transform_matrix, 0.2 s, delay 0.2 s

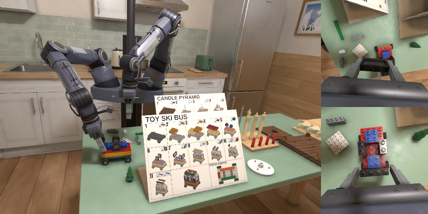R 569 -45 843, -9 32 -94, 97 25 0, 78. L 493 60 963, 0 0 -100, 100 1 0, 63. Base. Camera 1308 158 1298, -94 5 -34, 3 100 6
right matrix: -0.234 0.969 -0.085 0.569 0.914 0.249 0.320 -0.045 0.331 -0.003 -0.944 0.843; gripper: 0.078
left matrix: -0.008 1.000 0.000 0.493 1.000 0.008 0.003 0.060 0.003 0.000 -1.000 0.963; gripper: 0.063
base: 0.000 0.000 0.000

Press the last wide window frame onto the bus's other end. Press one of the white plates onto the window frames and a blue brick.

right matrix: -0.239 0.968 -0.072 0.562 0.928 0.249 0.278 -0.076 0.287 0.000 -0.958 0.898
left matrix: -0.074 0.997 0.005 0.514 0.997 0.074 0.003 0.064 0.002 0.006 -1.000 0.957; gripper: 0.053
base: 0.000 0.000 -0.001
